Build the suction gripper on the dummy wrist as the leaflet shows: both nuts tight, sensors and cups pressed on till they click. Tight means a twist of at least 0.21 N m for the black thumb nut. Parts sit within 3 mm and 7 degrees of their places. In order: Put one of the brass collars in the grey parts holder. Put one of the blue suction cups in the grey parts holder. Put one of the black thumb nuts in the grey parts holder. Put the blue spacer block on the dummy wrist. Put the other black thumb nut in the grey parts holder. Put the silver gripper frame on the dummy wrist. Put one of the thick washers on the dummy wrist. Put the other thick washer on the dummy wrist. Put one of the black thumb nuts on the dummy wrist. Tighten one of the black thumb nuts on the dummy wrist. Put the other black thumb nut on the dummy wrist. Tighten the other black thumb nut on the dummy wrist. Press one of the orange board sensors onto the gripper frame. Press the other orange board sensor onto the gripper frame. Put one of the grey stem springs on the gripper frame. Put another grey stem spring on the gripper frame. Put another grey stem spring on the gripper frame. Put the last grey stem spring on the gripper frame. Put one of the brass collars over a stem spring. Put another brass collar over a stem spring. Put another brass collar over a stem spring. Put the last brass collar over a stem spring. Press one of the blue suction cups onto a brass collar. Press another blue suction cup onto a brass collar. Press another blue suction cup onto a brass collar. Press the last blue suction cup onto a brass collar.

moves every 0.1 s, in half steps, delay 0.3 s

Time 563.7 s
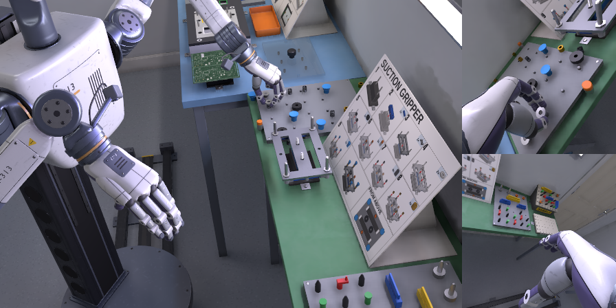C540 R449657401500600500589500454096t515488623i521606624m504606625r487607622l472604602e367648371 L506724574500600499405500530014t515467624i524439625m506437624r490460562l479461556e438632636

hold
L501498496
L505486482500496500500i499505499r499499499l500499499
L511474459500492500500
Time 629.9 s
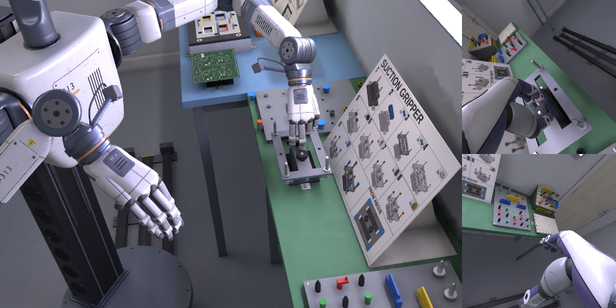C540 R449657401500600500589500454096t515488623i521606624m504606625r487607622l472604602e367648371 L521714514500600501509499600014t524466623i525439625m505435625r490457556l478458551e484649605

L510498500500502500500t494482493i498508497m501514495
Lt493485494m501513495
Lt495488495i499507497m501512495
Lt495491497i499504498m501509496r500500501l500500501
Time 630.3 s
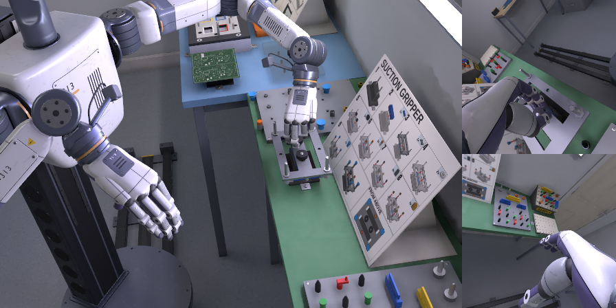C540 R449657401500600500589500454096t515488623i521606624m504606625r487607622l472604602e367648371 L521714514500600500531500595008t525462622i523442624m504435625r490457556l478458551e486651601

Lt493504500i500494500m501500498r500502504l501501503
L509498501t491517502i500486501m501490500r500502508l501502507
Lt490521502i500484501m501488500r500502508
Lt489522502i500485501m501489501
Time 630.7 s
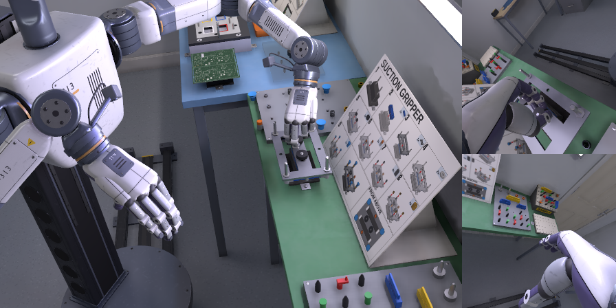C540 R449657401500600500589500454096t515488623i521606624m504606625r487607622l472604602e367648371 L521714514500600499532501595009t527462622i524442624m505435625r490457556l478458551e486651601

Lt494510500i500493500m500495500r500501503l500500502
Lt497502500m500499500
Lt499498500r500500501
Re499500502 L500500500500478500500e492488512
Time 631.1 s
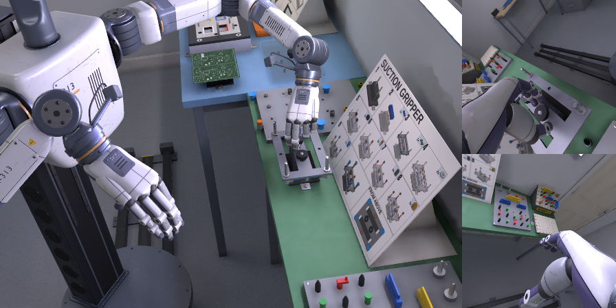C540 R449657401500600500589500454096t515488623i521606624m504606625r487607622l472604602e367648371 L522714514500600500532500595042t517482624i524425625m506423625r490459565l479461558e486651601

L500502500500448500500
L499500502500426500500
L499500502500420500500
L501500498500422500500
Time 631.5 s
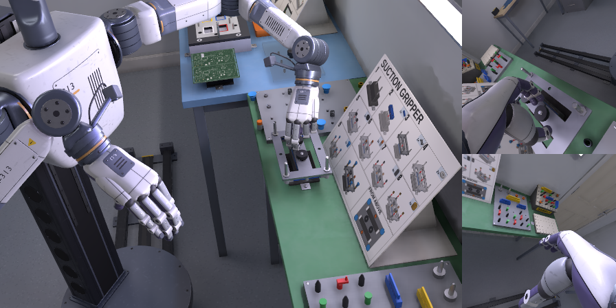C540 R449657401500600500589500454096t515488623i521606624m504606625r487607622l472604602e367648371 L522714514500600500527500596046t515484624i524423625m507422625r490460566l479460559e486650601

L499500497500426500500
L498500499500428500500
L498500499500424500500
L500498500500424500500
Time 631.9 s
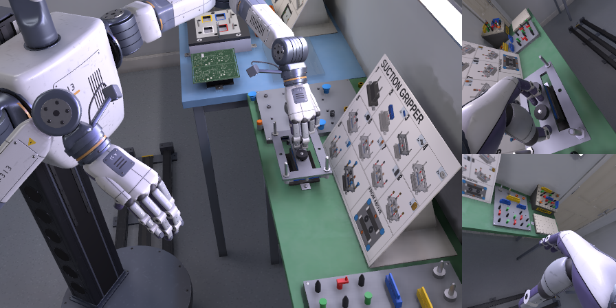C540 R449657401500600500589500454096t515488623i521606624m504606625r487607622l472604602e367648371 L522714514500600500476500597046t515483624i524423625m507423625r490460566l479460559e481647608

L501478498499444497500
L502456501501474498500
L499436519500490500500i500501500m500501500
L496434545500490500500t500498500i500502500m500502500
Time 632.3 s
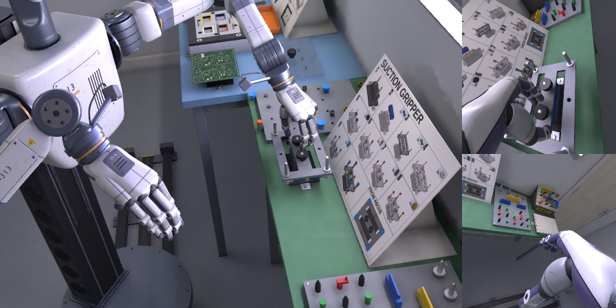C540 R449657401500600500589500454096t515488623i521606624m504606625r487607622l472604602e367648371 L522714514499600500432499573046t515483624i524423625m506423625r490460566l479460559e480647609

L494462573500488500500t501496500
L492498594500486500500t500498500i500502500m500502500
L506528601501486503500t500495500i499503500m500503500r500500499
L526538597500486500500t500499500i500502500m500502500r499500500
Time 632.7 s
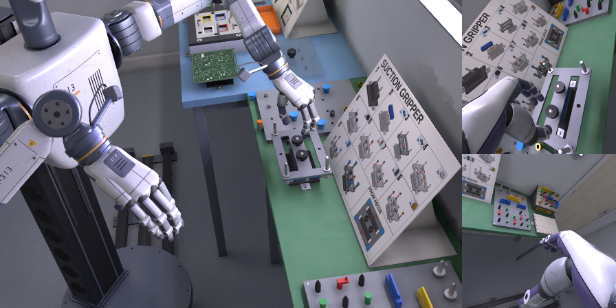C540 R449657401500600500589500454096t515488623i521606624m504606625r487607622l472604602e367648371 L522703518500600500422500563045t515483624i524423625m506424625r490460566l479460559e477645613

L555538576500486500500t500494500i500503500m500503500r500500499
L580534557500486500500t500499500r500500501
L599528536502486501500t500495499i500502500m500503499r501500500
L606524522502486501500t500499500m500502500
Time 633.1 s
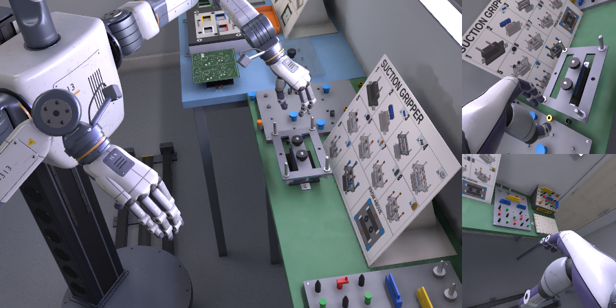C540 R449657401500600500589500454096t515488623i521606624m504606625r487607622l472604602e367648371 L523706537500600500416500555037t515479624i524426625m506427625r490460566l479460559e465649624

L609520514500486500500t500496500i500502500m500502500r500500499e552486453
L609520511499486497500t501488498i499506499m500505499r499500497l500500498e553488451
L609518511501486498500t500499500i500501500m500501500r499500500l500501500
L609520511501486498500t500503501i500501501r500500501
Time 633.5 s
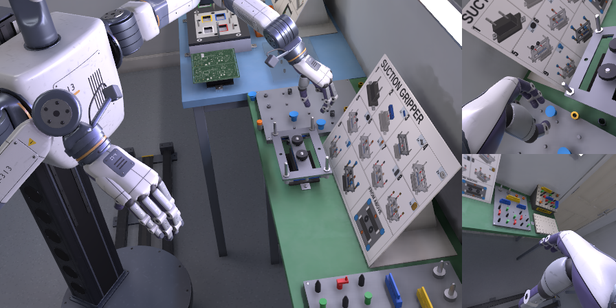C540 R449657401500600500589500454096t515488623i521606624m504606625r487607622l472604602e367648371 L541712545499600500411499546031t515475624i524429625m506430625r491460566l479460559e469649621

L607518510501486498500
L600518510501486498500l500500501
L580518506499488497500
L557522505499492497500
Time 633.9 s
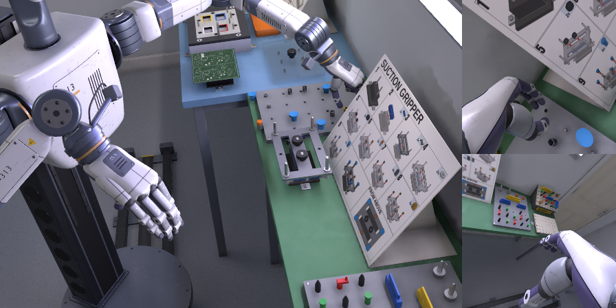C540 R449657401500600500589500454096t515488623i521606624m504606625r487607622l472604602e367648371 L562715548499600500407499538025t515472624i524431625m506432625r490460565l479461559e480648610

L530518501
L512508501500498500500
hold
hold
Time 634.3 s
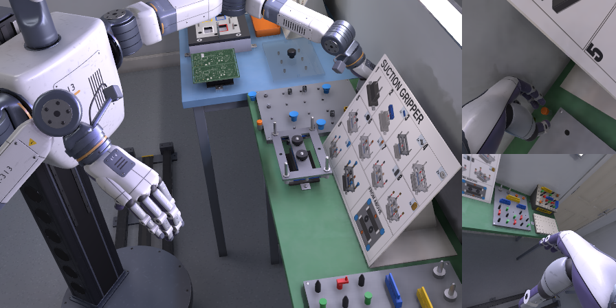C540 R449657401500600500589500454096t515488623i521606624m504606625r487607622l472604602e367648371 L579720549500600500405500531028t515474625i524432626m506431625r490460566l478461560e488651599

hold
L501516498
L501532498501500498500
L501536498
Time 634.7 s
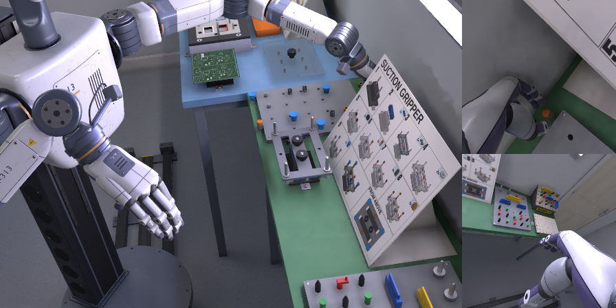C540 R449657401500600500589500454096t515488623i521606624m504606625r487607622l472604602e367648371 L580720549500600500404500530028t515474625i524432626m506431625r490460566l478461560e488651597

L502526501
L500516500
hold
Lt500501500
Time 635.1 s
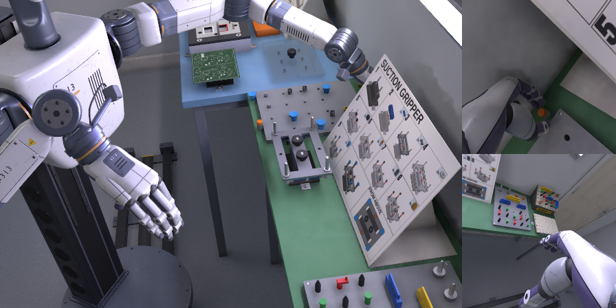C540 R449657401500600500589500454096t515488623i521606624m504606625r487607622l472604602e367648371 L581725549500600500405500530028t515474625i524432626m506431625r490460566l478461560e489653596

Lt500495500i500507500m500505501
Lm500511501
Lt500494500i500507499m500510500
L502504501t501494499i500505499
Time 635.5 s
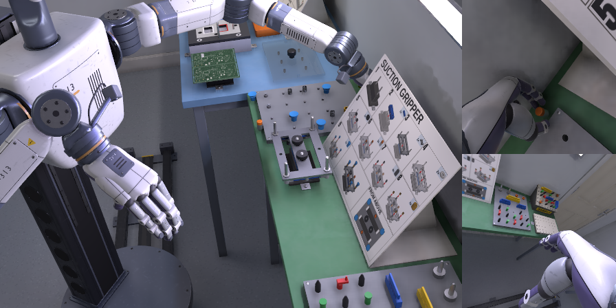C540 R449657401500600500589500454096t515488623i521606624m504606625r487607622l472604602e367648371 L581727549500600500404500530027t515474624i524432626m506431625r490460566l478461560e489654596

L502504501t501493500
Li500502500
Lt501493498i500502499m500503499
Lt502486495i499506498m499507497r500500497l501499498
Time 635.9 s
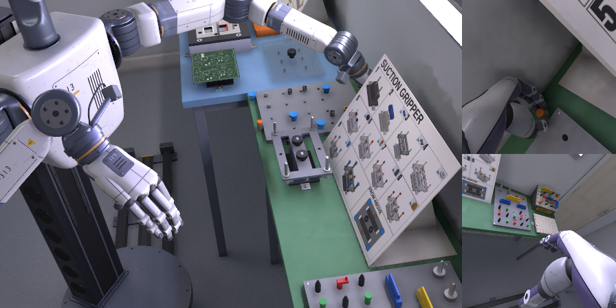C540 R449657401500600500589500454096t515488623i521606624m504606625r487607622l472604602e367648371 L580727549500600500405500530015t514471625i524440625m506441625r490460566l478461560e489654596

Lt502485495i499507498m499508497
Lt501489497m500506498r500500497l501499497
Lt501490497i498508497r500500497
L500498500t501491497m500503499r500500497l500500498
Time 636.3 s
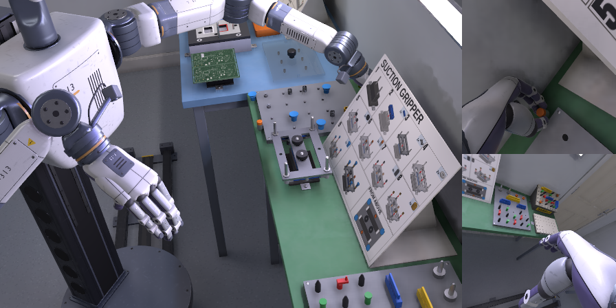C540 R449657401500600500589500454096t515488623i521606624m504606625r487607622l472604602e367648371 L581727549500600500405500530009t515466624i524441625m506444625r490460565l479461559e489654596

L500494500t501492498i498506498r500500497l500500498
L500484500t500496499i499504499m500501500r500500497l500500498
L500476500t500496499l500499498e497484505
L500480500t500497499r500499498l500499498
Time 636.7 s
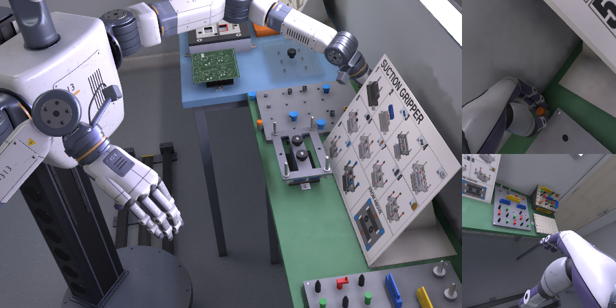C540 R449657401500600500589500454096t515488623i521606624m504606625r487607622l472604602e367648371 L581727549500600500404500530007t515465624i524441625m506445625r490460561l479460556e489654596

Lm500501499
Lt500497500i499504499r499498500
Lr499499501l500500501
Lt500497499m501500500
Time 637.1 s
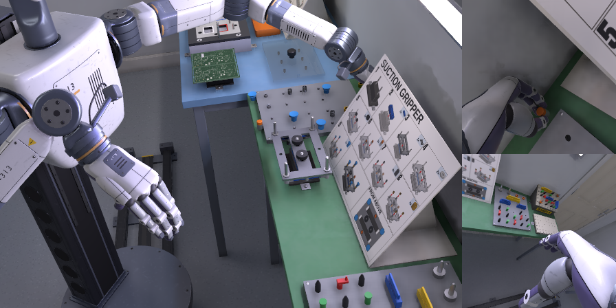C540 R449657401500600500589500454096t515488623i521606624m504606625r487607622l472604602e367648371 L581723549500600500404500530008t515466624i524441625m506445625r490460558l479459553e489652597

L496486499i499503499r500500501
L488464499500498500500r500500501l501501501
L465450498499496502500
L431452494499496502500i499504499m499500500r500500501
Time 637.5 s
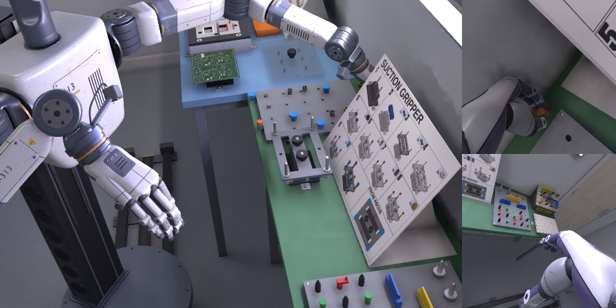C540 R449657401500600500589500454096t515488623i521606624m504606625r487607622l472604602e367648371 L581723549500600500404500530008t515467625i524441626m506445625r490458559l478459554e489652597

L405460491499494502500
L393466490498494503500t500495499i499505498m500501499
L391470489498494503500r500500499l500499499
L389470485498494503500t500494498m500502499r500499498
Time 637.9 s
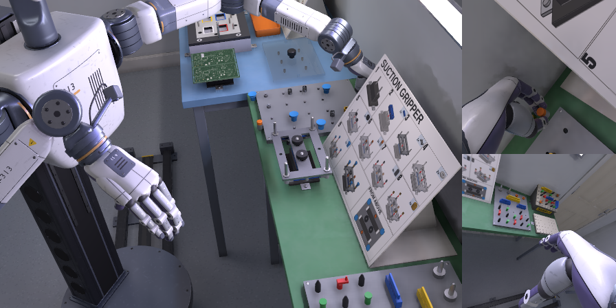C540 R449657401500600500589500454096t515488623i521606624m504606625r487607622l472604602e366648371 L574715548500600500404500528009t515467624i524441626m507445625r490458560l479460554e485648603

L393468476498494503500t501493498l500499498
L399462460498494503500i499505498r500499498l500499498e475490522
L420458440498494503500t501492498i499506498m500503499r500499498
L444454418498494503500t501491498r500499498l500500499
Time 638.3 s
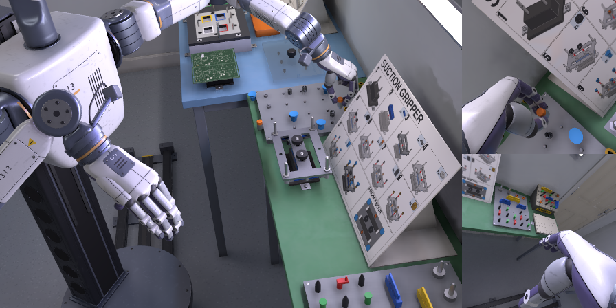C540 R449657401500600500589500454096t515488623i521606624m504606625r487607622l472604602e366648371 L552709546499600499403500524008t514467624i523442625m506445624r490458559l478459554e475647615

L470456402498494506500i499507498l500500499
L491460392498494506500
L506478392499494504500t501494498i499505498m500502499e565470411
L509506397499494502500t501496499i499504499m500501500e559478410
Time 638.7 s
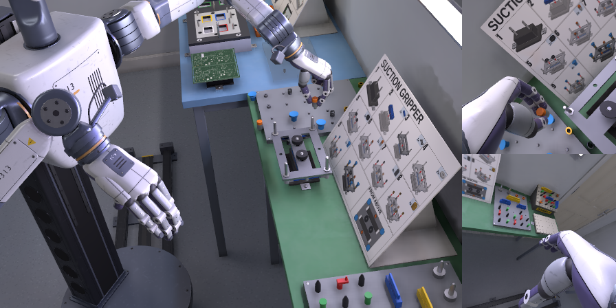C540 R449657401500600500589500454096t515488623i521606624m504606625r487607622l472604602e367648371 L536701536498600497402499519008t514466624i524442625m506445624r490457557l478458552e474645616

L509540419499494502500t501497499i499503499r500501501l501500501e545494427
L506570453498494503500r500501502l501501502
L504576481m500500499
L499562497r500501502l500501502
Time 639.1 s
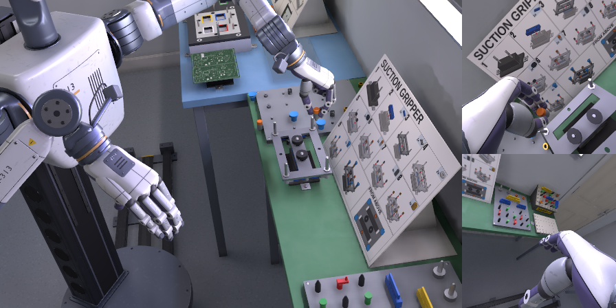C540 R449657401500600500589500454096t515488623i521606624m504606625r487607622l472604602e367648371 L535696514496600496401496515008t514467624i524442625m506445625r490457556l478458551e486640600

L499538502
L498516499i499504499m500501500
L500504500t501495499
Li499505498r500500499l501500499
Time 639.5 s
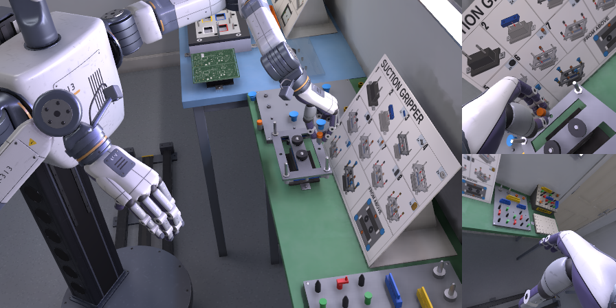C540 R449657401500600500589500454096t515488623i521606624m504606625r487607622l472604602e367648371 L536709508494600495401495512009t514467624i524442625m506445624r490458559l479459553e490644593

Lr500499499
L500500500
Li499504499
L501502498
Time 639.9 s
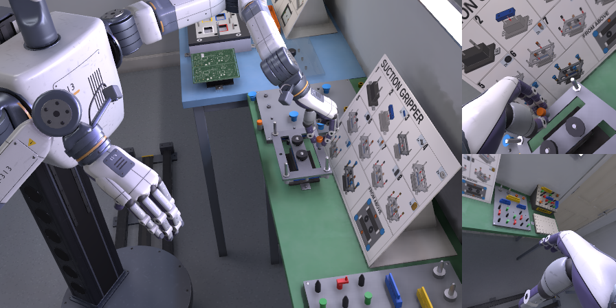C540 R449657401500600500589500454096t515488623i521606624m504606625r487607622l472604602e367648371 L536711508494600495401495512008t514467624i524442625m506445625r490459559l478460554e491645593

L503506499
L503510499t500496499r500500501l500500501
L500510500
L499510502i499504499r500501501
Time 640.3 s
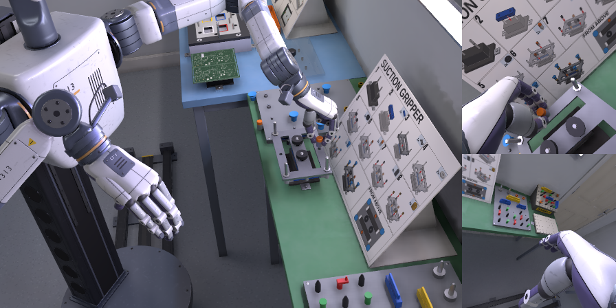C540 R449657401500600500589500454096t515488623i521606624m504606625r487607622l472604602e367648371 L536712508494600495401495512008t514467624i524442625m506445625r490458558l479460553e491645593

L499514502t501497499i499503499
L500518500
L500514500
L499512502500498500500t501494499i499504499
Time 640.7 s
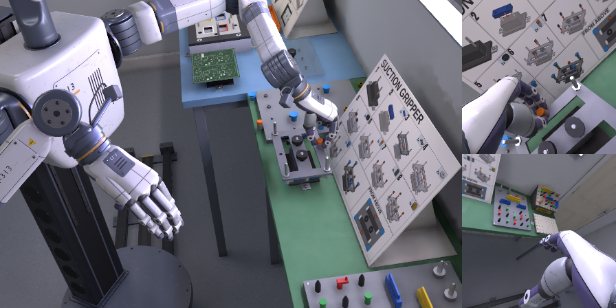C540 R449657401500600500589500454096t515488623i521606624m504606625r487607622l472604602e367648371 L536713508494600495401495512008t514467624i524442625m506445625r490458559l479460554e491646592

Lt501491498i499505498m500501499r499499499l500500499
Lt501490498m500502499r499499498l500499498
Lt501491498r500499498
L502504501t501492498r500499498l500499498
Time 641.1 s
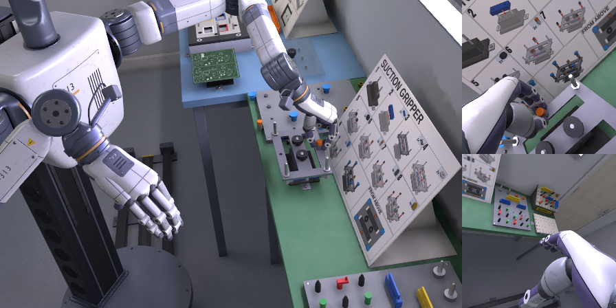C540 R449657401500600500589500454096t515488623i521606624m504606625r487607622l472604602e367648371 L536715508495600494401496512008t514468624i523443625m506446624r490459560l479460554e491646592

L502498501t501493498r500499498
L502496501
hold
Lt501496499i499503499m500501500l501500501
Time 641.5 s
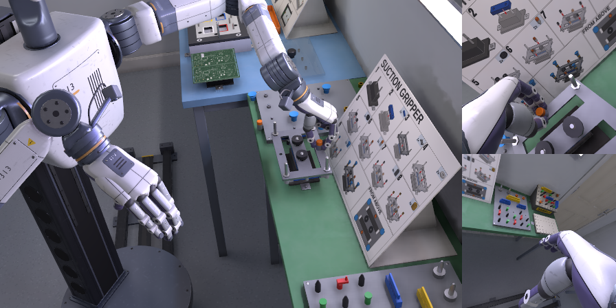C540 R449657401500600500589500454096t515488623i521606624m504606625r487607622l472604602e367648371 L536715508495600494401496512008t514467624i523442625m506445624r490457557l478459552e491646592

Lt501495499r500501501
Li499504499
Li500503499
Lt500498500i500501500m500500499r500499499
Lt500501500i500499500m500499500
Lt500503500i500497500m500496500
L500498500t500505500i500495500m500494501
Lt500508500i500491500m500489501r500501502l500502502
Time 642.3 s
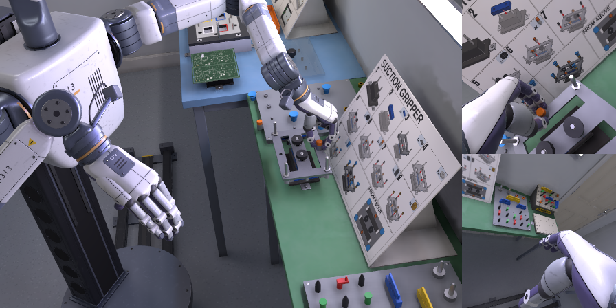C540 R449657401500600500589500454096t515488623i521606624m504606625r487607622l472604602e367648371 L536715508495600494401495511010t514468625i524442625m506445624r490457557l479458552e491646592

Lt501504500i500493500m500490501r500503504l500502504
Lr500501503l500501503
Lr500503504l500500502
Lr500502503l500500502
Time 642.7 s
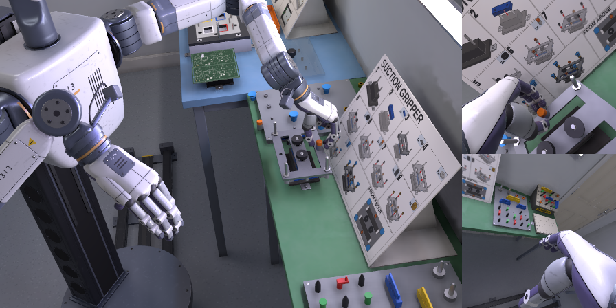C540 R449657401500600500589500454096t515488623i521606624m504606625r487607622l472604602e367648371 L536714508495600494401495511024t514475625i524435625m506436625r490458558l479460553e491646592

L499496502r500502503
L496474502500502500500r500500502l500500502e497486505
L491450506500506500500e491472513
L465440522501518498500r500499501l501500502e474476545
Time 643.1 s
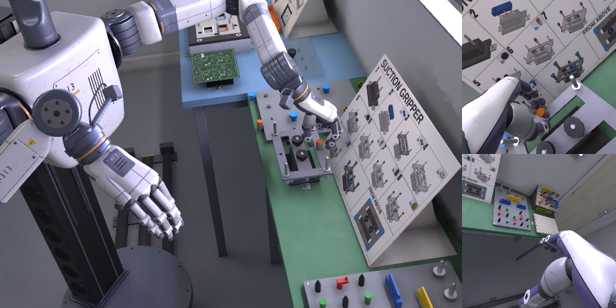C540 R449657401500600500589500454096t515488623i521606624m504606625r487607622l472604602e367648371 L536714508495600494401495511028t515475625i524432625m506432626r490461563l478460556e491646592

L436448541502528497500r500499501e456490574
L413466557502536497500r500499501e441502590
L406484564501538498500r500499501
L404494570501540498500l500501501
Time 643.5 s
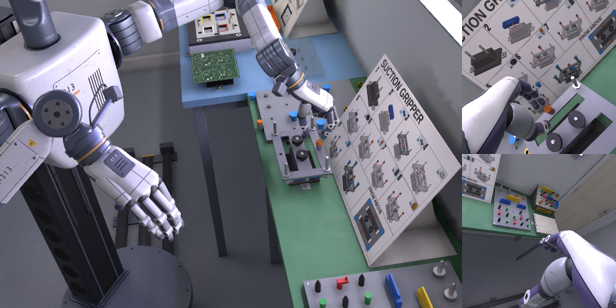C540 R449657401500600500589500454096t515488623i521606624m504606625r487607622l472604602e366648371 L532705511495600495402496519028t515475625i524432625m506432626r490461565l479460559e489642596

L409492573501540498500r500500501
L419492583501540498500
L431494594501540498500
L447506602501540498500
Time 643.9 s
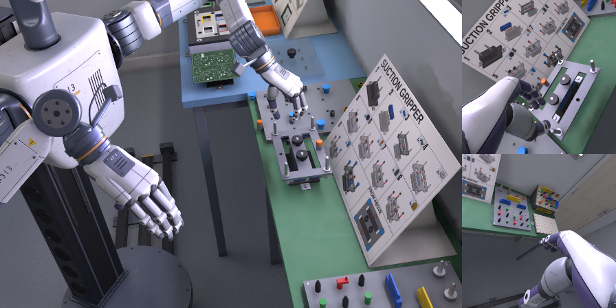C540 R449657401500600500589500454096t515488623i521606624m504606625r487607622l472604602e367648371 L513702524497600497410498544028t515475625i524432625m506432626r490460566l479461560e475645615

L461526599501540498500
L477560576501538498500
L488584545501536498500
L495586518501526498500e485502504
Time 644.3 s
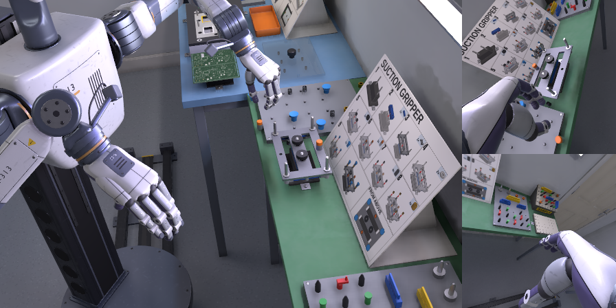C540 R449657401500600500589500454096t515488623i521606624m504606625r487607622l472604602e367648371 L501702543498600499426500567028t515475625i524432625m506432626r490460566l479461560e451653633

L499570504501514498500e507500497
L500538500501506498500e509498497
Le503502499
hold
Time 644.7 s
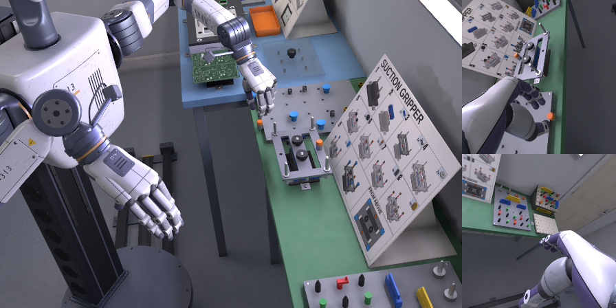C540 R449657401500600500589500454096t515488623i521606624m504606625r487607622l472604602e367648371 L498717551500600499441500581028t515475625i524432625m506432626r490460566l479461560e438656637

hold
hold
L503516499
L504530501
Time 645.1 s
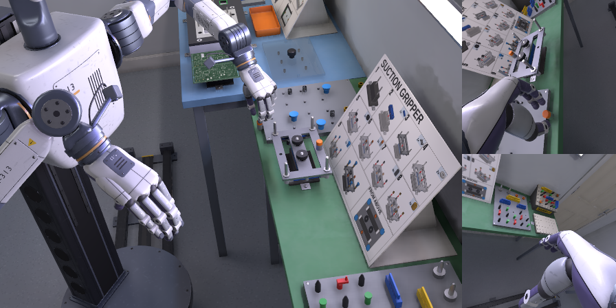C540 R449657401500600500589500454096t515488623i521606624m504606625r487607622l472604602e367648371 L498720551500600500442500582028t515475625i524432625m506432626r490460566l479461560e438656637

L503534502
L502526501
L500514500
hold
hold
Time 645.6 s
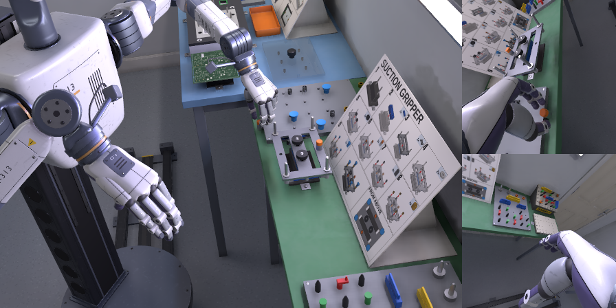C540 R449657401500600500589500454096t515488623i521606624m504606625r487607622l472604602e367648371 L499724551500600500442500582028t515475625i524432625m506432626r490460566l479461560e440655637

Lt500494500i500506500m500506500
Li500510500
Lt500494500i500505500m500506500
Lt500494500i500505500m500506500
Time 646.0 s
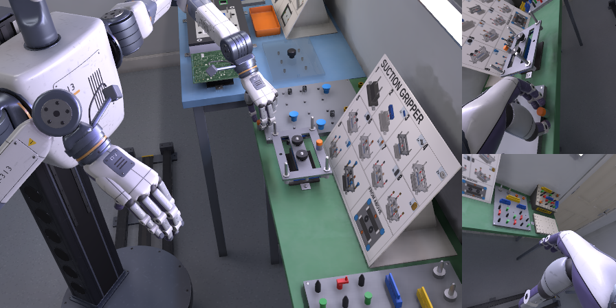C540 R449657401500600500589500454096t515488623i521606624m504606625r487607622l472604602e367648371 L499726551500600500442500582027t515475625i524432625m506432626r490460566l479461560e441655637

Lt500497499i500501500m500502499
Lt501491497i499506499m500504498r500500498l500499498
Lt501488496i499507498m500505498r500500497l501500497
Lt501492498i499506498m500504499l501500497
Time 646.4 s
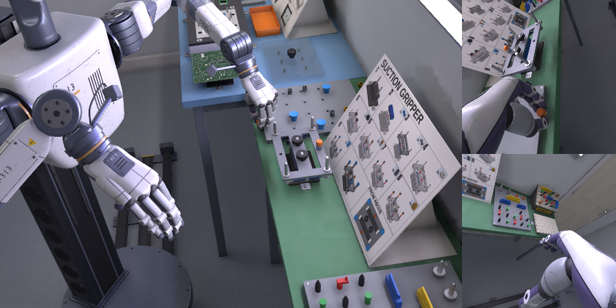C540 R449657401500600500589500454096t515488623i521606624m504606625r487607622l472604602e367648371 L499726551500600500442500582012t515467625i524440626m506440626r490460566l479461560e441655637

Lt501492498i499506498r500500497l501500497
L500496500m499504498r500500497
L500492500m499503498r500500497l500500498
L500482500t501493498r500500497l500500498
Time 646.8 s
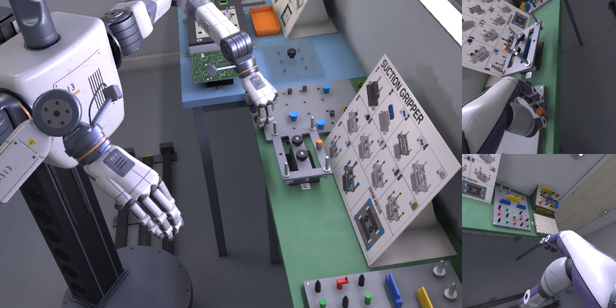C540 R449657401500600500589500454096t515488623i521606624m504606625r487607622l472604602e367648371 L499726551500600500442500582009t515465624i524441625m507442625r490460563l479461557e441655637

L500478500i499505498m500502499l500500498
L500482500r500499497l500499498
Lm500501500l500499498
hold
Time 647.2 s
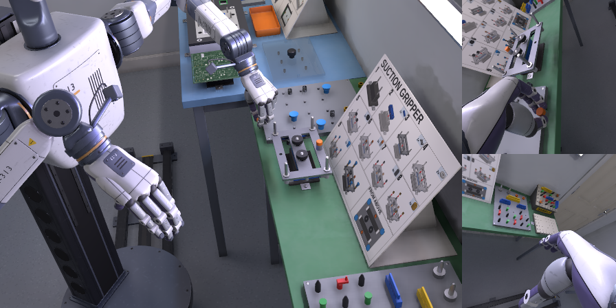C540 R449657401500600500589500454096t515488623i521606624m504606625r487607622l472604602e367648371 L499724551500600500442500582008t515465624i524442625m506442624r491460560l479461554e440655637

Lm500502499r499499499l500499499
hold
L498488496500496500500
L498466489500492500500r500499499l500499499
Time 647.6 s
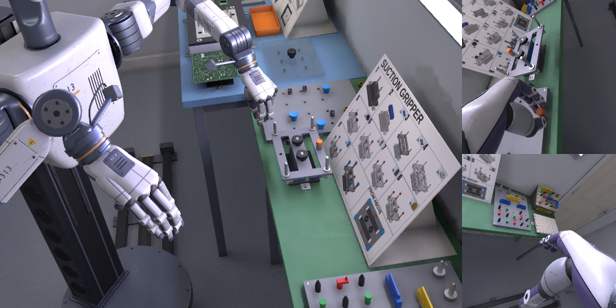C540 R449657401500600500589500454096t515488623i521606624m504606625r487607622l472604602e367648371 L499722551500600500442500582008t515465624i524442625m506442625r491459557l479460552e439655637

L493452468500484500500
L484456438500476500500r500499499
L480464412500472500500r500499499
L486468396499470502500t502491497i499506498m500503499
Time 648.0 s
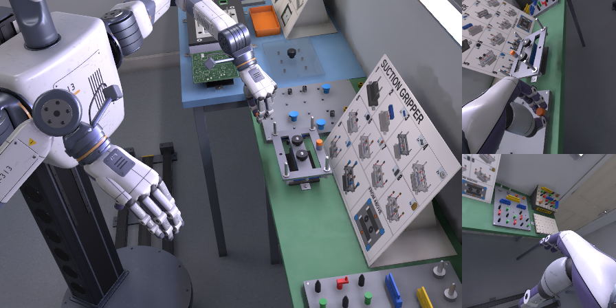C540 R449657401500600500589500454096t515488623i521606624m504606625r487607622l472604602e367648371 L498718550500600500439500579008t515465624i524442625m506442624r490458556l478458551e439655637

L502470395499468502500t502490497i498507498
L519472397499466502500t502489497m500504499e636454404
L540474402498466499500i498508497
L556474407498468499500m500504498
